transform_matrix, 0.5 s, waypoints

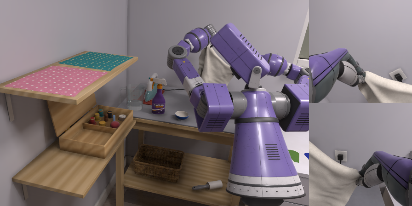R 631 -149 243, 45 29 -85, 78 -58 21, 0, tips 15 42 125, 21 50 126, 6 51 126, -12 47 122. L 705 35 402, 57 -11 -82, -80 16 -58, 0, tips 14 -39 125, 21 -49 125, 4 -48 125, -13 -46 122. Base. Camera -860 556 676, 91 -12 -40, -11 -99 6
right matrix: 0.433 0.783 0.447 0.631 0.759 -0.584 0.288 -0.149 0.487 0.215 -0.847 0.243; gripper: 0.000; thumb: 0.015 0.042 0.125; index: 0.021 0.050 0.126; middle: 0.006 0.051 0.126; ring: -0.012 0.047 0.122
left matrix: -0.192 -0.801 0.567 0.705 -0.981 0.156 -0.113 0.035 0.002 -0.578 -0.816 0.402; gripper: 0.000; thumb: 0.014 -0.039 0.125; index: 0.021 -0.049 0.125; middle: 0.004 -0.048 0.125; ring: -0.013 -0.046 0.122
base: 0.000 0.000 0.000

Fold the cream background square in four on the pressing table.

right matrix: 0.388 0.823 0.415 0.651 0.894 -0.446 0.049 -0.192 0.226 0.352 -0.908 0.294; thumb: 0.020 0.080 0.104; index: 0.019 0.027 0.114; middle: 0.005 0.039 0.119; ring: -0.012 0.048 0.122
left matrix: -0.140 -0.824 0.548 0.739 -0.990 0.117 -0.077 0.035 0.000 -0.554 -0.833 0.370; thumb: 0.020 -0.078 0.105; index: 0.018 -0.026 0.113; middle: 0.005 -0.037 0.119
